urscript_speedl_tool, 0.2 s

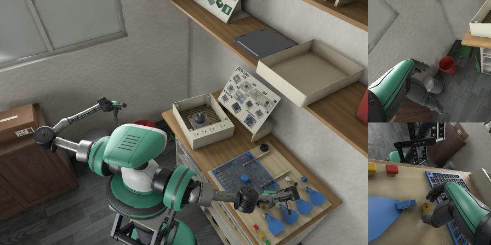R 459 1457 649, -1 100 2, -97 -2 25, 38, tips 15 20 124, 24 73 125, 6 73 125, -10 40 66, -22 39 60. L -421 1175 1121, 0 100 0, -1 0 -100, 96, tips 15 12 123, 21 -106 124, 4 -106 125, -13 -107 122, -28 -104 102. Base. Camera 2271, 0 74 67, 100 1 0

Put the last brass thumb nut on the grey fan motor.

speedl(in_tool([0.002, -0.003, 0.038, 0.00, 0.00, 0.00]), a=5) # right
rq_move(155) # right
set_thumb([0.000, 0.000, 0.000]) # right
set_index([0.000, 0.000, 0.000]) # right
set_middle([0.000, 0.000, 0.000]) # right
set_ring([0.000, 0.000, 0.000]) # right
set_little([0.000, 0.000, 0.000]) # right
speedl(in_tool([0.000, 0.000, 0.000, 0.00, 0.00, 0.00]), a=5) # left
rq_move(0) # left
set_thumb([0.000, 0.000, 0.000]) # left
set_index([0.000, 0.000, 0.000]) # left
set_middle([0.000, 0.000, 0.000]) # left
set_ring([0.000, 0.000, 0.000]) # left
set_little([0.000, 0.000, 0.000]) # left
set_base([0.000, 0.000, 0.00])
